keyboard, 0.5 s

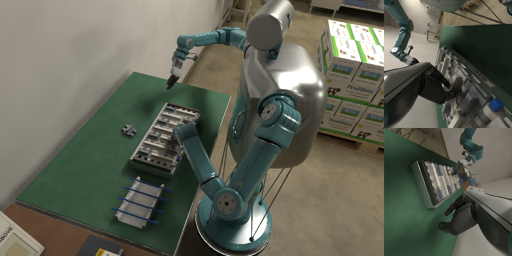R -49 787 1172, -42 91 0, -2 0 -100, 11, tips 16 29 124, 15 65 126, 6 44 74. L -17 840 842, -51 84 20, -31 4 -95, 0, tips 15 -37 124, 16 -59 125, 7 -45 63. Base. Camera 911, 6 67 74, 100 -8 0

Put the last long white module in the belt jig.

L> z3 thumb -2 14 4 index -2 -15 4
